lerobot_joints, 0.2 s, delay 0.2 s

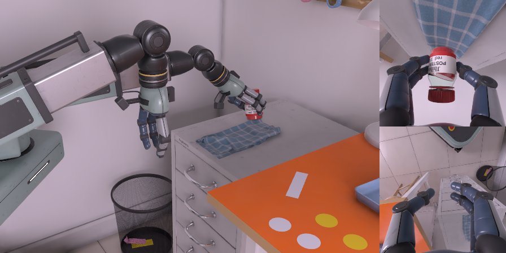R joints -39 109 122 0 -109 -90, 452 150 801, 0 0 -100, -63 78 -1, 30, tips 0 -24 145, 12 23 146, -12 23 147. L joints 34 94 115 2 -50 -69, 640 556 738, 60 37 -71, -72 63 -29, 44, tips 0 31 145, 12 -31 146, -12 -30 146. Torso joints 361. Camera 700 -689 1271, -18 88 -44, 98 20 0
{"right_j1.pos": -38.6, "right_j2.pos": 108.8, "right_j3.pos": 121.9, "right_j4.pos": -0.3, "right_j5.pos": -108.8, "right_j6.pos": -90.5, "right_grip.pos": 24, "right_thumb_x.pos": 0.0, "right_thumb_y.pos": -24.0, "right_thumb_z.pos": 145.3, "right_index_x.pos": 11.5, "right_index_y.pos": 23.0, "right_index_z.pos": 146.4, "right_middle_x.pos": -11.5, "right_middle_y.pos": 22.6, "right_middle_z.pos": 146.8, "left_j1.pos": 33.6, "left_j2.pos": 94.5, "left_j3.pos": 115.0, "left_j4.pos": 1.9, "left_j5.pos": -49.9, "left_j6.pos": -68.7, "left_grip.pos": 35, "left_thumb_x.pos": 0.0, "left_thumb_y.pos": 30.9, "left_thumb_z.pos": 145.2, "left_index_x.pos": 11.5, "left_index_y.pos": -30.6, "left_index_z.pos": 146.2, "left_middle_x.pos": -11.5, "left_middle_y.pos": -30.0, "left_middle_z.pos": 146.3, "t1.pos": 361.3}

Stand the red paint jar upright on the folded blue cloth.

{"right_j1.pos": -38.6, "right_j2.pos": 108.8, "right_j3.pos": 121.8, "right_j4.pos": -0.3, "right_j5.pos": -108.7, "right_j6.pos": -90.5, "right_grip.pos": 24, "right_thumb_x.pos": 0.0, "right_thumb_y.pos": -23.2, "right_thumb_z.pos": 145.2, "right_index_x.pos": 11.5, "right_index_y.pos": 22.7, "right_index_z.pos": 146.3, "right_middle_x.pos": -11.5, "right_middle_y.pos": 22.3, "right_middle_z.pos": 146.7, "left_j1.pos": 30.8, "left_j2.pos": 93.8, "left_j3.pos": 80.5, "left_j4.pos": 0.1, "left_j5.pos": -49.0, "left_j6.pos": -88.6, "left_grip.pos": 23, "left_thumb_x.pos": 0.0, "left_thumb_y.pos": 10.9, "left_thumb_z.pos": 139.2, "left_index_x.pos": 11.5, "left_index_y.pos": -14.5, "left_index_z.pos": 142.2, "left_middle_x.pos": -11.5, "left_middle_y.pos": -14.4, "left_middle_z.pos": 142.3, "t1.pos": 361.3}
